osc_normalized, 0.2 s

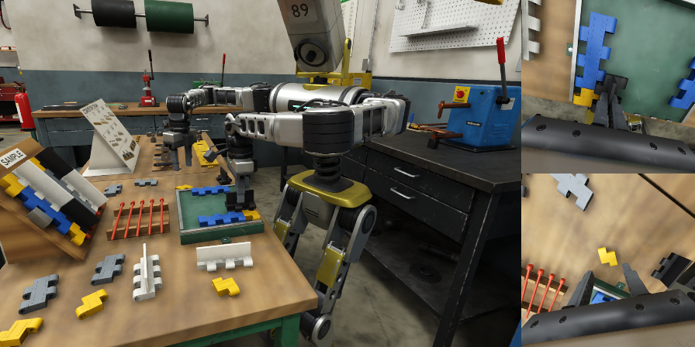R 331 -340 96, 0 0 -100, -95 -31 0, 51. L 318 -36 75, 0 0 -100, -41 -91 0, 4. Base. Camera 773 540 412, -64 -69 -34, -74 67 2

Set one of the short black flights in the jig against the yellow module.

[0.000, 0.000, 0.000, 0.000, 0.000, 0.000, 0.08, 0.000, -0.001, -0.022, 0.000, 0.000, 0.000, 1.00, 0.000, 0.000, 0.000]
